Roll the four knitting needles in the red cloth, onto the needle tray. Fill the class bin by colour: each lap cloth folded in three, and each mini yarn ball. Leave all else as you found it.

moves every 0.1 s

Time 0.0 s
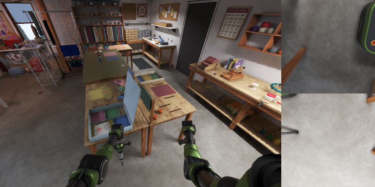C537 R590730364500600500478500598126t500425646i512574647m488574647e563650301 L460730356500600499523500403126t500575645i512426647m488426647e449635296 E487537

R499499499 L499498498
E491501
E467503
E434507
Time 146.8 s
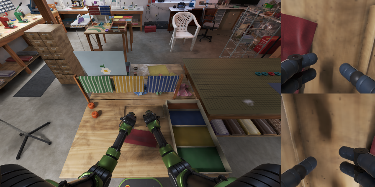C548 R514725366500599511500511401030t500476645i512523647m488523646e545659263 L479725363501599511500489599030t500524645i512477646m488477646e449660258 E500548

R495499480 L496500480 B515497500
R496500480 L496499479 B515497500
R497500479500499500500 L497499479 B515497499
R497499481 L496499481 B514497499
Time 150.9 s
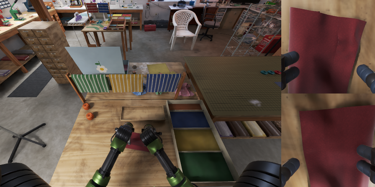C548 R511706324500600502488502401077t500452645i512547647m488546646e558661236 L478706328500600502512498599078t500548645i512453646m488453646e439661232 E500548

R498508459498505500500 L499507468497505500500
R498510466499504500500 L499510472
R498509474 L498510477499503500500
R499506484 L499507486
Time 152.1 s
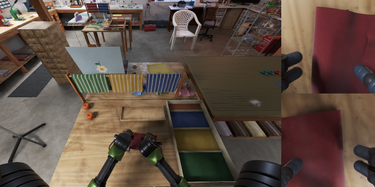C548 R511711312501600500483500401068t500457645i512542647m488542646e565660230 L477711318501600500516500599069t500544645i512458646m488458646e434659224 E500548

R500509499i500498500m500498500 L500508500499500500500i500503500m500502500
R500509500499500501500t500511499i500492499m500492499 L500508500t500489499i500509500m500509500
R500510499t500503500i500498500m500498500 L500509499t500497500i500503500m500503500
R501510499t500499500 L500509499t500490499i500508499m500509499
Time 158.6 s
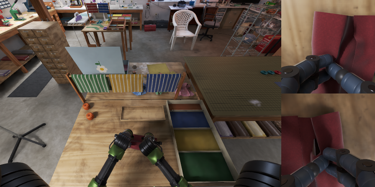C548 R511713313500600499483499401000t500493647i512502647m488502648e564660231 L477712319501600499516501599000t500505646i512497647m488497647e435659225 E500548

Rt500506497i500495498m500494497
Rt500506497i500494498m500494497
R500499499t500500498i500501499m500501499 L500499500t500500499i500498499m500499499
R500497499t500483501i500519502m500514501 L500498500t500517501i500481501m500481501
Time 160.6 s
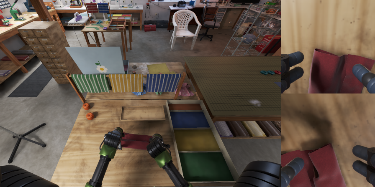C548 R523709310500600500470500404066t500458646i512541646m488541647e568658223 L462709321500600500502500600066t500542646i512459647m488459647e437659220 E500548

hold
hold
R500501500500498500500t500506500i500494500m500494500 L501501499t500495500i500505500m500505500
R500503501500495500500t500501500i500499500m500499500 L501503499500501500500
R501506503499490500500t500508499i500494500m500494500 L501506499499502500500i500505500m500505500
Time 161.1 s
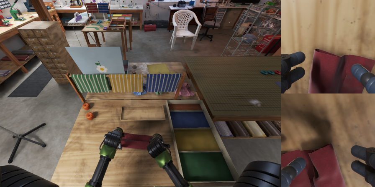C548 R523710311500600500472500404060t500461646i512538647m488538647e568658223 L462709320500600500502500600060t500539646i512462647m488462647e437659220 E500548

R502508504499487500500t500503500i500497500m500497500 L501508498499503500500t500499500i500501500m500501500
R502509504499487500500t500505500i500495500m500495500 L501509498499503500500t500493499i500505499m500506499
R501509503499489500500t500505500i500495500m500495500 L501510498499503500500t500497500i500503500m500503500
R501509502500492500500t500504500i500495500m500495500 L500510499t500493499i500506499m500506499
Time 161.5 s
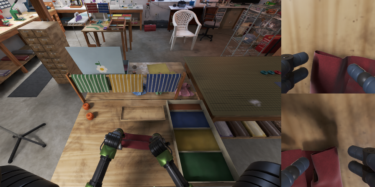C548 R524713312500600498486498401051t500466646i512534647m488534647e567658222 L462713320500600499506501600051t500534645i512466646m488466646e437659220 E500548

R500510501500496500500t500506498i500496499m500495499 L500510500t500501500i500501500m500500501
R500510500t500515496i500489498m500488498 L500510500t500501500m500499500
R500510499t500500501i500499500m500499500 L500511499i500498500
R500509499t500496502 L500509499
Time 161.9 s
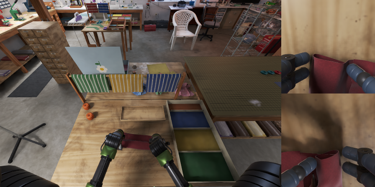C548 R524716312501600498490498401032t500477644i512526645m488525646e566658222 L462716320500600499506501600050t500534645i512467646m488467647e437659220 E500548

R500507499t500492502 L500507499
R500504499
hold
hold
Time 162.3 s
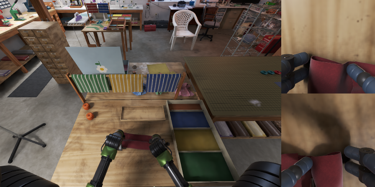C548 R524718312500600499490499401043t500470645i512530646m488530647e566658222 L462718320500600499506501600051t500534645i512466646m488466647e437659220 E500548

hold
hold
Rt500498500
Lt500501500
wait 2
R500500500t500498501 Lt500501501
R500499501 L500499499
R499498502 L500498499
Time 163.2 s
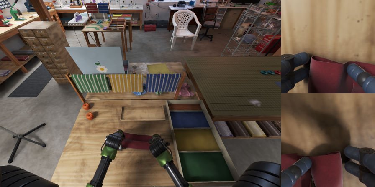C548 R524718313501600499490499401045t500468646i512530646m488530647e566658222 L462718320500600499506501600052t500535646i512466646m488466647e437659220 E500548

R499497502 L501498499
R498499501
R498501500t500501500 L502501500
R498502499 Lt500499499
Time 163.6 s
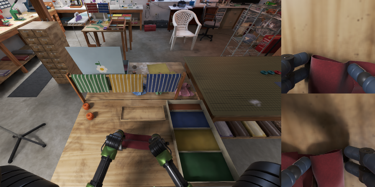C548 R523717313500600498490498401045t500468646i512530646m488530647e566658222 L462718320500600499506501600052t500535646i512466646m488466647e437659220 E500548

R498502499 L501502499
R499502499 L501502499
Rt500501499
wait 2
Rt500501500
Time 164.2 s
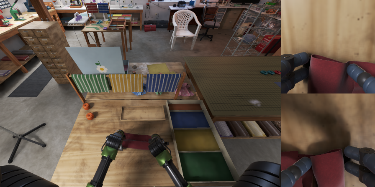C548 R523718313501600499490499401044t500469645i512530646m488530647e566658223 L463718320500600499506501600051t500534645i512466646m488466647e437659220 E500548

Lt500500501
Rt500504500i500495500m500495500 Lt500496500i500505500m500505500
hold
Rt500504500m500495500 Lt500495500m500505500
Rt500504500i500496500m500495500 Lt500496500i500505500m500505500
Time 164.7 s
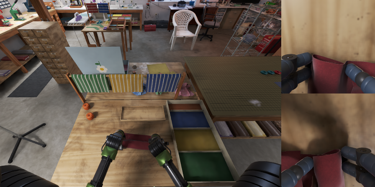C548 R523718313500600499490499401036t500472645i512525646m488525646e566658223 L463718320500600499506501600043t500531645i512471646m488471647e437659220 E500548

Ri500496500m500495500 Lt500496500i500505500m500505500
Rt500504500i500496500m500495500 Lt500496500m500505500
Ri500496500m500495500 Lt500496500i500504500m500505500
Rt500503501i500496500m500495500 Lt500496500i500504500m500505500
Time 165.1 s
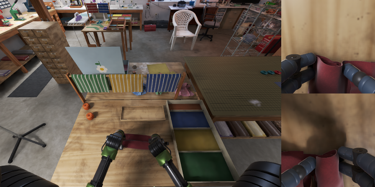C548 R523718313500600499490499401027t500476645i512521646m488520647e566658223 L463718320500600499506501600034t500527645i512476646m488476647e437659220 E500548

Rt500503501i500496500m500495500 Lt500496500i500504500m500505500
Rt500504501i500496500m500495500 Lt500496500i500504500m500505500
Rt500505500i500496500m500495500 Lt500496501i500504501m500505500
Rt500505500i500496500m500495500 Lt500496501i500504501m500505500
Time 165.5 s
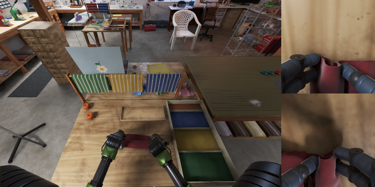C548 R523718313500600499490499401019t500480646i512516646m488515647e566658223 L463718320500600499506501600025t500523645i512480647m488482647e437659221 E500548

Rt500505500i500496500m500494500 Lt500496500i500505500m500505500
Rt500505500i500496500m500494500 Lt500495500i500506500m500505500
Rt500505500i500496500m500494499 Lt500495500i500506500m500506500
Rt500505500i500496500m500493499 Li500506500m500506500
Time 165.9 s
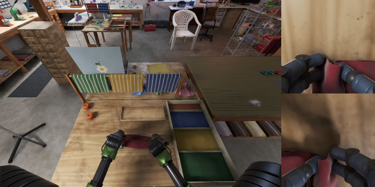C548 R523718313500600499490499401009t500485645i512512646m488510647e566658223 L463718320500600499506501600014t500518645i512486647m488487647e437659221 E500548

Rt500505500i500496500m500494499 Lt500495500i500506499m500506499
Rt500505500i500495500m500494500 Lt500495500i500506499m500506499
Rt500505500i500495500m500494499 Lt500495500i500506500m500506500
Rt500505500i500495500m500494499 Lt500495500i500505500
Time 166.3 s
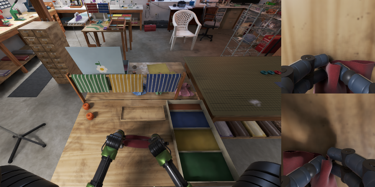C548 R523718313500600499490499401000t500489646i512507647m488506648e566658223 L463718320500600499507501600004t500513645i512493647m488492647e437659221 E500548

Rt500503500i500495500m500494499 Lt500495500i500505500m500506499
Rt500500499i500495500 Lt500495500i500506500m500507499
Rt500500499i500494499m500497498 Lt500499500i500503500m500505499
Rt500506498i500497498m500494497 Lt500495498i500503499m500506498
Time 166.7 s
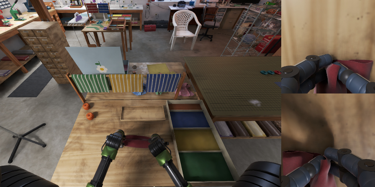C548 R523718313500600499490499401000t500488646i512503647m488505648e566658223 L463718320500600499507501600000t500512646i512497647m488493648e437659221 E500548

Rt500510497i500496497m500492496 Lt500491496i500505497m500509496
Rt500511496i500495497m500491496 Lt500490496i500506497m500510496
hold
hold
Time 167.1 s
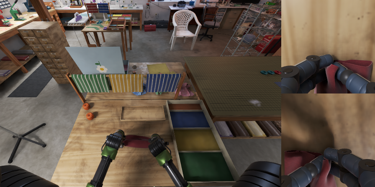C548 R523718313500600499490499401000t500491645i512503646m488505647e566658223 L463718320500600499507501600000t500511646i512498646m488494648e437659221 E500548

hold
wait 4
R501500499 L500500500
R501498499t500512495i500493497m500489495 L500498500t500487495i500508497m500512495
R501495500t500514494i500492496m500488495 L500494500t500486494i500509496m500513494
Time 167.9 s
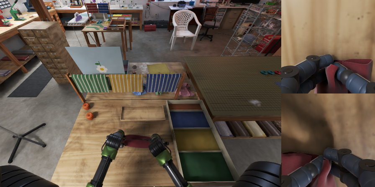C548 R523717313500600499490499401000t500491645i512503646m488505647e566658223 L463718320500600499507501600000t500511645i512498646m488495648e437659221 E500548

R500491501 L500491501t500486494
R500489501 L500489501
R500489501i500492496m500487494 L500489501
R500489501 L500489501
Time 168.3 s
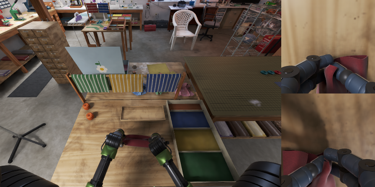C548 R523714313500600498490498401000t500492645i512503646m488505647e566659223 L463714320500600499507501600000t500510645i512498646m488495648e437659221 E500548

R500489502 L500489501
R500489502 L500489501
R500489502 L500489501
R500489501 L500489501
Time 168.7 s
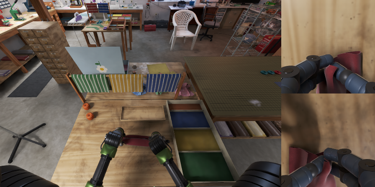C548 R523711314500600498490498401000t500492645i512503646m488505647e565659223 L463711321500600499507501600000t500510645i512498646m488495648e437659221 E500548

R500489501 L500490501
R500491501 L501491500
R500493501 L501493500
hold
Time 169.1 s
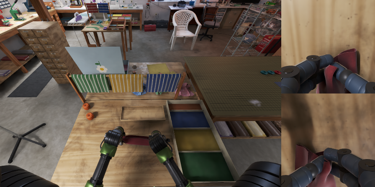C548 R523708315500600498490498401000t500492645i512503646m488505647e565659224 L463708321500600499506501600000t500510645i512498646m488495648e437659222 E500548

L500498500
hold
hold
L500499499
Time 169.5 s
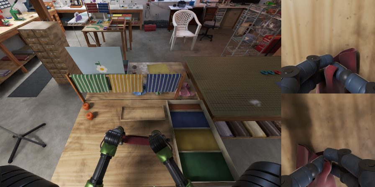C548 R523707315500600498490498401000t500492645i512503646m488505647e565659224 L463708321500600499507501600000t500510645i512498646m488495648e437659222 E500548

hold
hold
hold
hold
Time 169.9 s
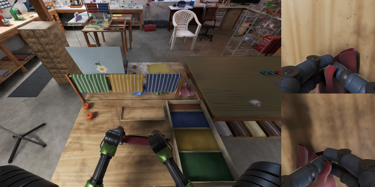C548 R523707315500600498490498401000t500492645i512503646m488505647e565659224 L463707321500600499506501600000t500510645i512498646m488495648e437659222 E500548

hold
hold
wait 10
R501496501 L501497501
R501492503 L501493503500499500500
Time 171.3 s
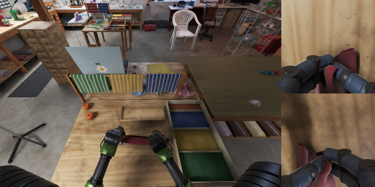C548 R523707315501600498490498401000t500492645i512503646m488505647e565659224 L463707321500600499506501600000t500510645i512498646m488495648e437659222 E500548

R502487506 L502487505
R502484508 L503483506500498500500
R503482510 L504481508
R504482511 L504481509500498500500
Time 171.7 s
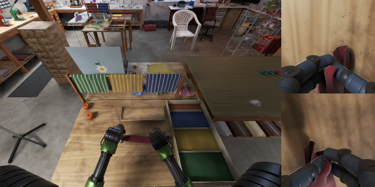C548 R524703317500600498490498401000t500492645i512503646m488505647e563660226 L464703324500600499505501600000t500510645i512498646m488495648e438660225 E500548

R504482512 L504482510
R504482513 L503483510500498500500
R504483514 L503484511
R504484516 L504485512500498500500
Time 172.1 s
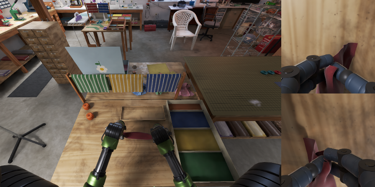C548 R525697322500600498490498401000t500492645i512503646m488505647e560660230 L465697327500600499503501600000t500510645i512498646m488495648e440661230 E500548

R504486517 L504485513
R504487517 L504486514
R505488517 L504487515500499500500
R505488518 L504488514
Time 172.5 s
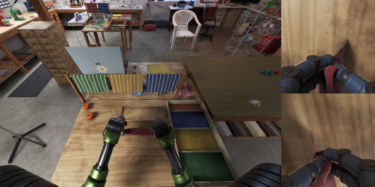C548 R526692328500600498490498401000t500492645i512503646m488505647e557661235 L466692332500600498501502600000t500510645i512498646m488495648e442661236 E500548

R505488518 L505488515500498500500
R505489518 L504489514
R504490515 L504491512
R503492512 L503493509
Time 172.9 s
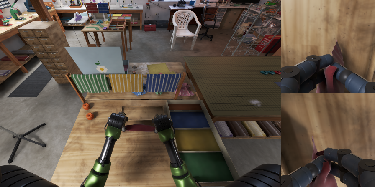C548 R528689334500600498490498401000t500492645i512503646m488505647e554661241 L468689337500600498500502600000t500510645i512498646m488495648e443661243 E500548

L501495505
R501497503
L500498500
R500499499
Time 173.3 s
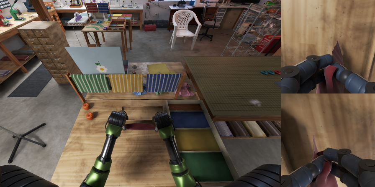C548 R528688336500600498490498401000t500492645i512503646m488505647e553661243 L468688338500600498500502600000t500510645i512498646m488495648e444661244 E500548

hold
hold
hold
hold
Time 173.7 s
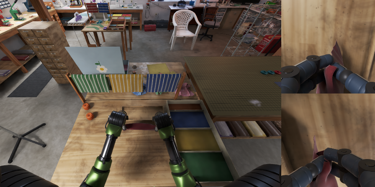C548 R528688336501600498490498401000t500492645i512503646m488505647e553661243 L468688339500600498500502600000t500510645i512498646m488495648e444661244 E500548

hold
hold
R501500504 L501500503500499500500
R501501511 L502501509
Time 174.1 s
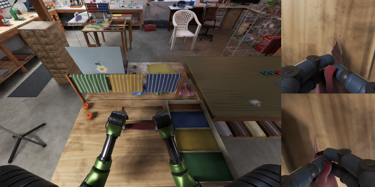C548 R528688337500600498490498401000t500492645i512503646m488505647e553661243 L468688339500600498499502600000t500510645i512498646m488495648e444661245 E500548

R503502519 L503502517
R504502526 L504503523500498500500
R505503529500501500500 L504502527
R505503531 L505503528501498500500
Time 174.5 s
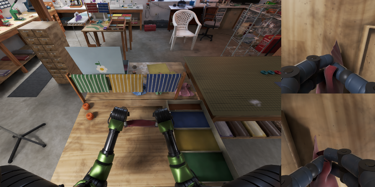C548 R530689345500600498489498401000t500492645i512503646m488505647e551661250 L470689347500600498497502600000t500510645i512498646m488495648e446661251 E500548

R505503530 L505503528501498500500
R506502531 L505503527
R506502531 L505503527500498500500
R506502531501501500500 L505503527
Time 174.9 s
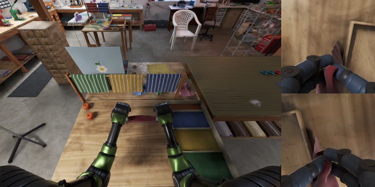C548 R531690356500600498489498401000t500492645i512503646m488505647e549660258 L471690357500600498495502600000t500510645i512498646m488495648e449660259 E500548

R505505529 L505505526500498500500
R504507527 L504507525
R503509524 L503509522501499500500
R502510521 L502511520501499500500
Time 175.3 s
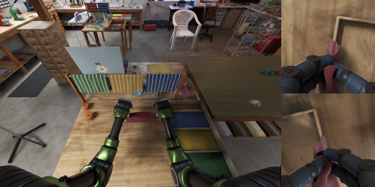C548 R533693365500600498488498401000t500492645i512503646m488505647e548658266 L473693365500600498494502600000t500510645i512498646m488495648e451658267 E500548

R501512518 L502512519
R501513517 L501513518
R501514517 L501513518
R501513517 L501514517501499500500
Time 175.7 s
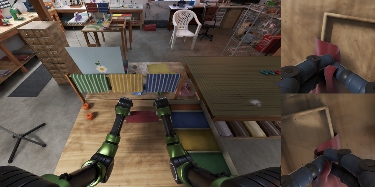C548 R533698372500600498488498401000t500492645i512503646m488505647e548657271 L473698372500600498493502600000t500510645i512498646m488495648e452656272 E500548

R501513516 L501513516
R501512515 L500513515
R501511515 L500512514
R500511514 L499511514
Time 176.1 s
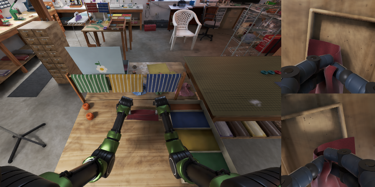C548 R533702377500600498488498401000t500492645i512503646m488505647e547655275 L473703377500600499493501600000t500510645i512498646m488495648e452654276 E500548

R500510514 L499510513
R500510513 L499509513
R500510513 L500509513
R500509513 L500510513
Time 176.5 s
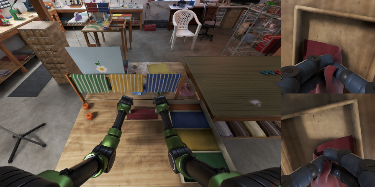C548 R533706382500600498488498401000t500492645i512503646m488505647e547653279 L473706382500600499493501600000t500510645i512498646m488495648e453652280 E500548

R500510511 L500510513
R500509511 L500510511
R500509509 L500508509
R500508508 L500508508
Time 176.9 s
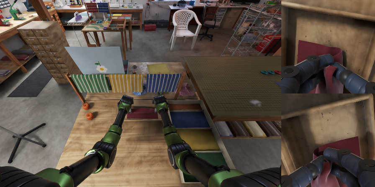C548 R533710386500600498488498401000t500492645i512503646m488505647e546651283 L473710386500600499492501600000t500510645i512498646m488495648e454650284 E500548

R500508507 L500508507
R500508506 L500507507
R500507505 L500506505
R500505504 L500505504
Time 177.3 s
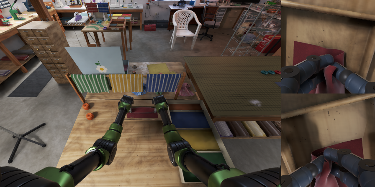C548 R533712388500600498488498401000t500492645i512503646m488505647e546650286 L473712388500600499492501600000t500510645i512498646m488495648e454649287 E500548

hold
hold
hold
hold
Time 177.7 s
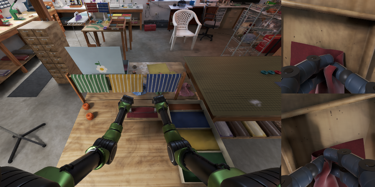C548 R533713389500600498488498401000t500492645i512503646m488505647e546650287 L473713389500600499492501600000t500510645i512498646m488495648e454648288 E500548

hold
hold
hold
hold
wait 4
